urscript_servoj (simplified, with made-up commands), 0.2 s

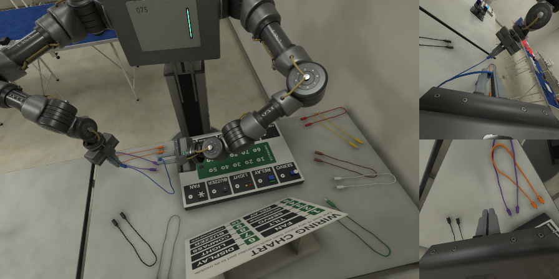R joints 84 47 -108 120 -61 -16 94, 436 -257 106, 10 17 -98, -90 44 -1, 2. L joints 77 25 -113 95 -2 19 -85, 481 -60 187, -12 -92 -37, -89 -7 46, 10. Torso joints 795. Base. Camera 862 130 831, -57 -2 -82, 5 100 -6
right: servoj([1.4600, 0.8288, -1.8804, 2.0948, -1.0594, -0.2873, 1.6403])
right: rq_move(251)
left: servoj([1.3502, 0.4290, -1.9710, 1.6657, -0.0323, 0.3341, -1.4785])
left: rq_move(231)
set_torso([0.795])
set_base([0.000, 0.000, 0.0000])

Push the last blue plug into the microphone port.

right: servoj([1.4437, 0.8601, -1.8013, 2.2189, -0.9590, -0.3216, 1.6583])
right: rq_move(255)
left: servoj([1.4182, 0.5718, -2.0264, 1.8329, -0.0744, 0.2118, -1.5872])
left: rq_move(255)
set_base([0.000, 0.000, 0.0002])
